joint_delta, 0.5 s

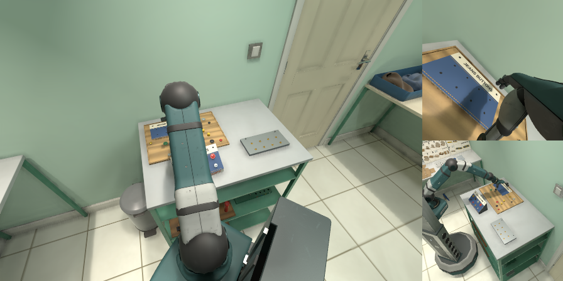R joints 47 47 84 10 -7, 528 -494 66, -4 -7 -100, 74 -67 2, 96, tips 15 -25 115, 21 119 116, 4 120 117. Torso joints 655. Base. Head -60 46. Camera -20 103 748, 35 -60 -72, -87 -50 0

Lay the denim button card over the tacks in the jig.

R442571398526499500t500500500i500500499m500501500 B500500500
